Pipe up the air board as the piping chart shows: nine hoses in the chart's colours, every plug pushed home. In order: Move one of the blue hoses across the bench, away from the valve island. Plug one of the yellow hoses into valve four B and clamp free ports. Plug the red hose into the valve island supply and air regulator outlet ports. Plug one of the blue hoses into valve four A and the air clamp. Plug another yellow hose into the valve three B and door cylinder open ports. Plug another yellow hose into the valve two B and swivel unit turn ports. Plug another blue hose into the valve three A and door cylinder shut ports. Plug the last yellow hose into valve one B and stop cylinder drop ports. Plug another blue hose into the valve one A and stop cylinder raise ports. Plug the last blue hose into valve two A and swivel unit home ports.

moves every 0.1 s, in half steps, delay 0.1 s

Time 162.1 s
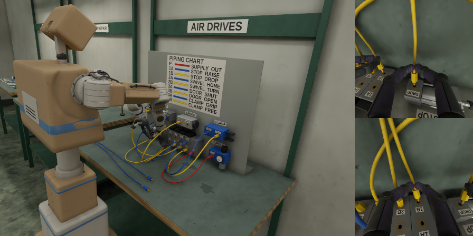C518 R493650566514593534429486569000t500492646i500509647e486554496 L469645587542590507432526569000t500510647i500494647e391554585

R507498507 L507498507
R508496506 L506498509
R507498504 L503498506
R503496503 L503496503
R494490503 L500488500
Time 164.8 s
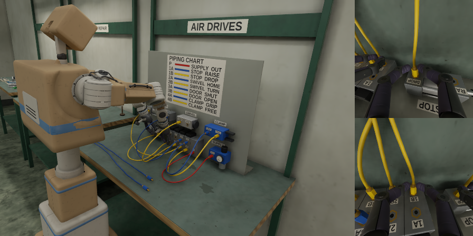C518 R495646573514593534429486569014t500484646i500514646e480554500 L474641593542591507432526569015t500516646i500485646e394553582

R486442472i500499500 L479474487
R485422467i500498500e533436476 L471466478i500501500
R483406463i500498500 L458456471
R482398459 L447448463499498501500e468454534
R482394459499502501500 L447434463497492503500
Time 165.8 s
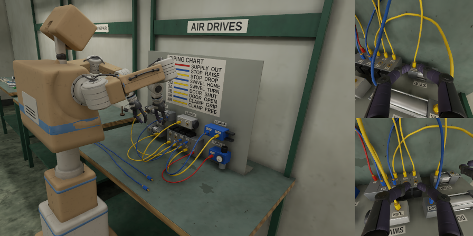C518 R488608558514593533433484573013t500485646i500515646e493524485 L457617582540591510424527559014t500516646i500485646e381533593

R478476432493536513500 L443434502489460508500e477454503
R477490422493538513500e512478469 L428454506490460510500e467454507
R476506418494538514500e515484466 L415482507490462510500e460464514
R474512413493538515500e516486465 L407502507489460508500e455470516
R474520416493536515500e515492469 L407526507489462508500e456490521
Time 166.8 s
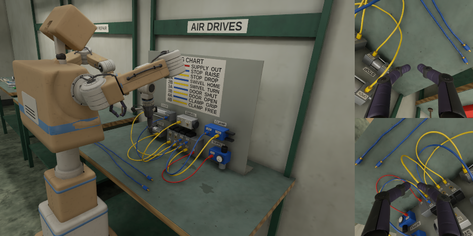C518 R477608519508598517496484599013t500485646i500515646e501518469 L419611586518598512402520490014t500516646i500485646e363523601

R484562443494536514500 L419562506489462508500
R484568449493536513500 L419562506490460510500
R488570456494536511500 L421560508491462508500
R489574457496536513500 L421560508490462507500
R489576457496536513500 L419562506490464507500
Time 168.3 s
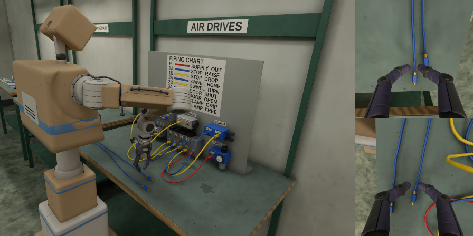C518 R470648494492599506560500580013t500485646i500515646e510551458 L378648590500600500431500427014t500516646i500485646e337549609

L499496499
R500496500
hold
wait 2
R511500494501494501500 L491502506500506500500
R523504489501488501500 L481508513500514500500
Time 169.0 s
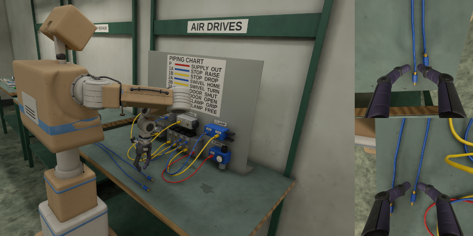C518 R470648495492599506560500580013t500485646i500515646e510551458 L378648590500600500431500427014t500516646i500485646e337549609

R526512486500490500500 L477514517500512500500
R517520486500496500500 L481518515
R511524489 L486520511
R506522492 L490520507
R504516496 L494514503
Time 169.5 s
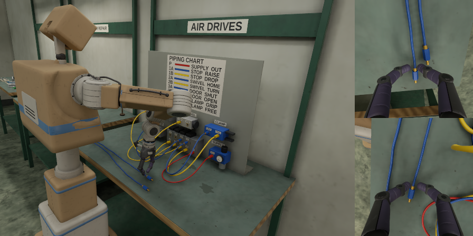C518 R475651492491599506556500583013t500485646i500515646e511553453 L374651593500600500427500432014t500516646i500485646e332551609

R500510497t500505500i500495500 L497510500t500496500i500504500
R499506499 L499506499
R497504500t500505500i500495500 L500504497t500496500i500504500
Rt500505500i500495500 Lt500496500i500504500
Ri500495500 Lt500496500i500504500
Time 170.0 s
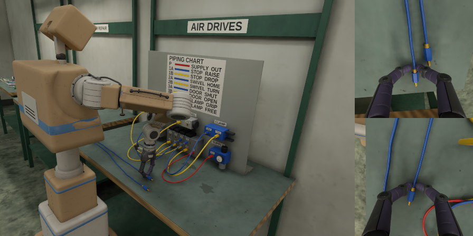C518 R476655492491599506556500583005t500489646i500511646e510555453 L373655594500600500427500432007t500512646i500488646e332553609

Rt500505500 Lt500496500i500504500
Rt500506499i500494499 Lt500495500i500505500
Rt500507499i500493499 Lt500495500i500506500
Rt500507497i500491496 Lt500494500
Rt500517491i500475487 Lt500493497i500510496
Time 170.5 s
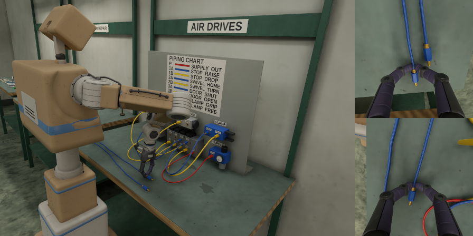C518 R476655492491599506556500583003t500491647i500510648e510555453 L373655594500600500427500432003t500509647i500490648e332553609

R500502500t500527484i500462476 Lt500481490i500526486
R499494499t500530481i500459471 L499496499t500472483i500539474
R499484499t500530482 L499484499t500469481i500542471
R499470499i500460472 L499470499
R500462497 L497462497i500541471
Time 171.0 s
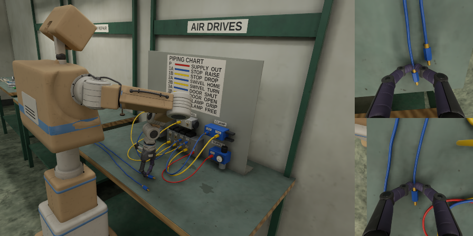C518 R476654492491599506556500583000t500492647i500509647e511554452 L373654594500600500427500432001t500509647i500491647e332552609

R499472496t500527484i500463475 L497472497
Rt500521489i500470483
Rt500515492i500478489
hold
hold
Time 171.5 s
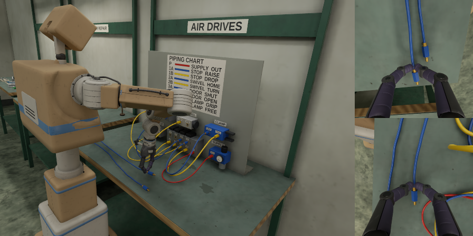C518 R476649492491599506556500583001t500491647i500509647e511551452 L373649594500600500427500432001t500509647i500491647e331549609

hold
R500490500497498500500e498490513 L499490496500502500500
R500482503494496500500e497482523 L499482496500506500500
R499472507490492498500t500516493e494474537 L499470493500512500500
R498460510486488497500 L500460492500518500500
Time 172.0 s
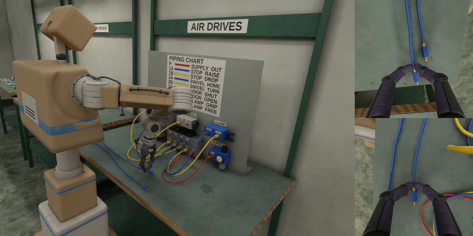C518 R476647492491599504555502584001t500491647i500509647e511549454 L373647594500600500425500433001t500509647i500491647e330549609

R498450516483486497500 L500450492501524499500
R500442520482482498500 L504444493501526499500
R505438526487478496500t500517492i500476488 L514440497501528496500e499464499
R511436531494474494500 L524440505503530492500e497462497
R517436537500468492500t500516492i500478488 L535442510503532486500
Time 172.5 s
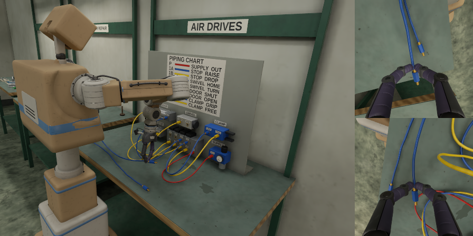C518 R476635497494599490542511590001t500491647i500509648e507539466 L374635593502600501413502450001t500509647i500491647e329541609

R519434543506466492500i500478489e480434522 L542442515504532484500
R521434544510464490500e476430518 L546442519504534482500
R521436544510464490500e480438508 L546444522504534482500
R519436545510464490500e483454505 L549446522506534480500
R518438547511464492500e483460503 L549452519504532482500
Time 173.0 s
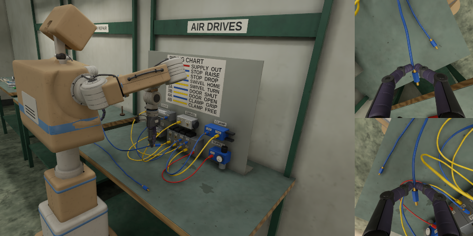C518 R482618508504600495514504599001t500492647i500509648e502524471 L386621597517599502404517478001t500509647i500491648e325534608

R511444548511464492500e482464507 L552462516504532482500
R504452552513464490500e479468512 L555474513506534480500
R497460557513464490500 L559484509506534480500
R494466559513464490500 L561494508506534480500
R492472561510464490500 L562500506506534480500
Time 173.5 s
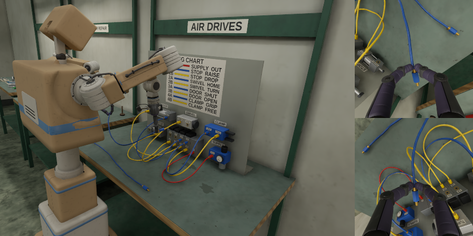C518 R484606521511599507485495599001t500492647i500509648e497514472 L398613602532595499405532505001t500509647i500491648e325533608

R492478564510464490500 L562500506506534480500
R489482566513464490500 L561500505506532480500
R489488564513464490500 L561500505504532479500
R494498559513464490500 L564500505504534479500
R498512552511466492500t500517491i500476487 L561504505504534482500
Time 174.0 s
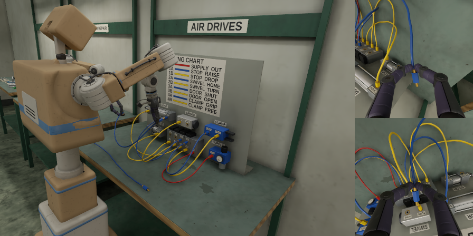C518 R482600540515596522451488586001t500492647i500509648e492513479 L417613604547588490419547536002t500509647i500491648e331537609

R502534545510470493500t500520490i500472485 L557514501504532482500
R507556538509474494500t500522488i500468481 L557526495506528483500
R510578533507482496500t500525486i500465478 L555546488504522487500e555530499
R514590531506490497500t500527484i500462475 L555562482503514489500e559538498
R514600534t500529482i500459471 L557576475501508493500
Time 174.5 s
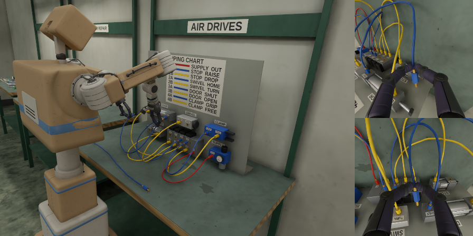C518 R483611553514594532430486571001t500492647i500509648e492521485 L432619604555581480439555557002t500509647i500491648e341542609

R511600534 L555580474
R510594533 L555578474
R508580528 L548568475
R505556520 L534550481
R503534511 L520530486
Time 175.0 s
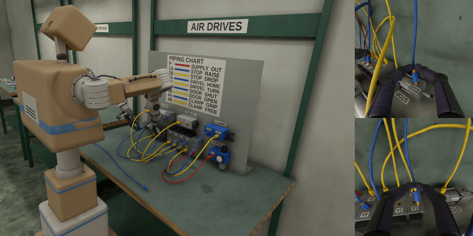C518 R486636563514593533429486569000t500492647i500509647e489541494 L447639599556580477444557560002t500509647i500491648e358555606

R500516503 L510512493
Rt500524486i500466478 L501502496
Rt500518491i500474486
Rt500515493i500478489
hold
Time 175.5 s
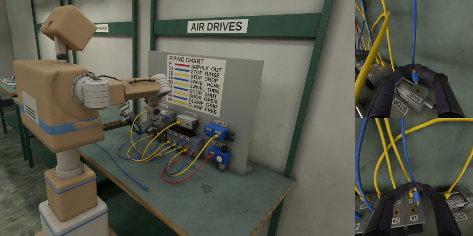C518 R486641565514593534429486569000t500492647i500509648e487545496 L449643598556580478443557560002t500509647i500491648e361559604

hold
hold
R500498494
hold
hold
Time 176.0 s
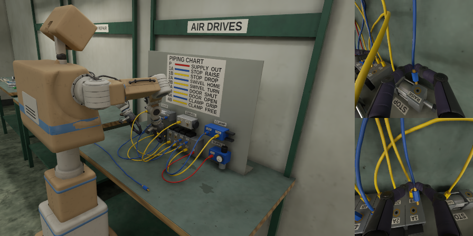C518 R486641565514593534429486569001t500492647i500509648e487545496 L449643598556580478443557560002t500509647i500491648e361559604

hold
R508496500 L504496504
R518496504 L511496511
R527496507 L515496516
R525496509 L514496514
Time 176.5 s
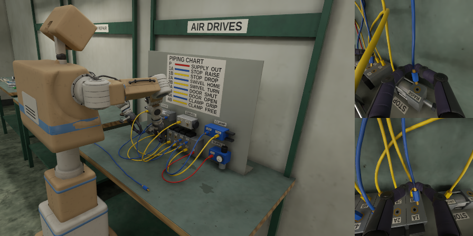C518 R488641565514593534429486569001t500492647i500509648e487545496 L450643599556580478443557560002t500509647i500491648e363559603

R520496506 L508496511
R511496503 L507496507
hold
hold
Re500512497
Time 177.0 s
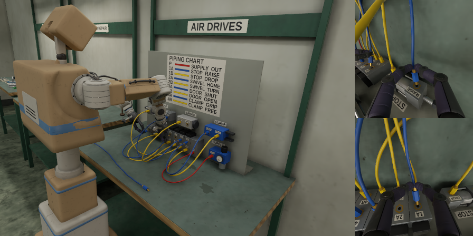C518 R493641567514593534429486569001t500492647i500509648e487546496 L453643603556580478443557560002t500509647i500491648e366559602

hold
hold
hold
hold
R504496501 L503498500
R507496504 L507498504
